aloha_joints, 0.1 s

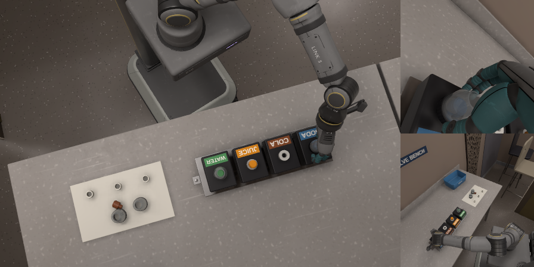R joints -59 47 -52 84 5 43 59, 576 132 89, -1 0 -100, 79 -62 -1, 45, tips 14 9 105, 17 67 105, 3 67 105. Torso joints 537. Base. Camera 485 -203 1094, -11 8 -99, 54 84 0
[-1.025, 0.819, -0.908, 1.473, 0.091, 0.747, 1.025, 0.56, 0.014, 0.009, 0.105, 0.017, 0.067, 0.105, 0.003, 0.067, 0.105, 0.537, 0.000, 0.000, 0.000]

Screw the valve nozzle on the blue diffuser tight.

[-0.781, 0.570, -0.594, 1.668, 0.080, 0.403, 0.410, 0.57, 0.013, 0.010, 0.105, 0.017, 0.068, 0.105, 0.003, 0.068, 0.105, 0.537, 0.000, 0.000, 0.000]
